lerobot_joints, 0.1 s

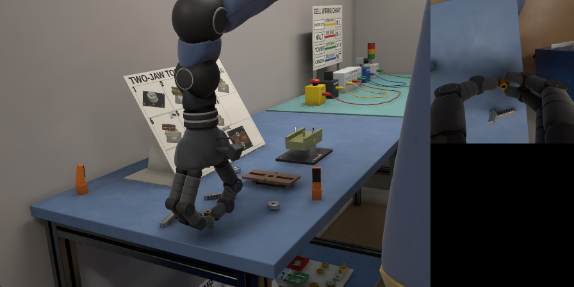R joints 107 1 -106 115 -69 9 102, 524 187 886, 0 0 -100, -20 98 0, 12, tips 0 -20 158, 15 15 160, -15 15 160. Torso joints 632. Camera -172 577 1233, 83 -50 -25, -53 -85 -7
{"j1.pos": 106.8, "j2.pos": 0.7, "j3.pos": -105.8, "j4.pos": 115.2, "j5.pos": -69.1, "j6.pos": 8.8, "j7.pos": 102.3, "grip.pos": 8, "thumb_x.pos": 0.0, "thumb_y.pos": -19.6, "thumb_z.pos": 158.2, "index_x.pos": 15.2, "index_y.pos": 14.8, "index_z.pos": 159.5, "middle_x.pos": -15.2, "middle_y.pos": 15.2, "middle_z.pos": 159.7, "t1.pos": 632.4}

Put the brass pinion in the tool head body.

{"j1.pos": 108.3, "j2.pos": 1.8, "j3.pos": -104.4, "j4.pos": 115.6, "j5.pos": -70.0, "j6.pos": 10.7, "j7.pos": 101.9, "grip.pos": 0, "thumb_x.pos": 0.0, "thumb_y.pos": -17.0, "thumb_z.pos": 157.2, "index_x.pos": 15.2, "index_y.pos": 12.6, "index_z.pos": 158.6, "middle_x.pos": -15.2, "middle_y.pos": 12.9, "middle_z.pos": 158.8, "t1.pos": 632.6}
